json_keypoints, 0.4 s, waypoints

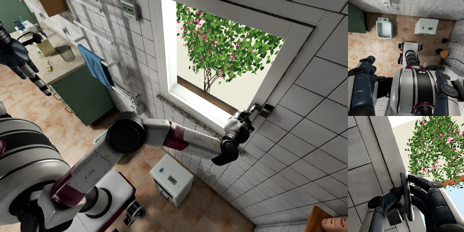R 762 -500 1285, 96 8 -26, -2 97 25, 0, tips 0 -8 142, 23 9 145, 0 5 144, -23 1 142. L 275 97 1484, 0 0 -100, 0 -100 0, 126, tips 0 76 145, 23 -74 147, 0 -74 147, -23 -74 147. Camera 272 -551 1871, 42 40 -81, 66 -75 -2
{"right": {"points": [646.2, -510.3, 1316.0, 761.8, -510.1, 1282.2, 761.5, -490.8, 1287.2], "thumb": [0.0, -8.0, 142.0], "index": [23.0, 8.7, 145.3], "middle": [0.0, 5.5, 144.1], "ring": [-23.0, 1.3, 142.2]}, "left": {"points": [275.1, 96.5, 1603.7, 275.1, 23.5, 1483.7, 275.0, 169.6, 1483.7], "thumb": [0.0, 75.7, 144.9], "index": [23.0, -74.1, 146.5], "middle": [0.0, -74.1, 146.5], "ring": [-23.0, -74.1, 146.5]}}

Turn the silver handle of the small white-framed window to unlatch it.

{"right": {"points": [642.4, -495.5, 1318.3, 758.8, -485.7, 1289.0, 758.3, -468.8, 1299.8], "thumb": [0.0, -5.7, 141.9], "index": [23.0, 6.5, 145.3], "middle": [0.0, 6.3, 145.0], "ring": [-23.0, 7.6, 144.8]}, "left": {"points": [273.0, 99.2, 1603.6, 273.2, 26.0, 1483.7, 273.1, 172.1, 1483.6]}}
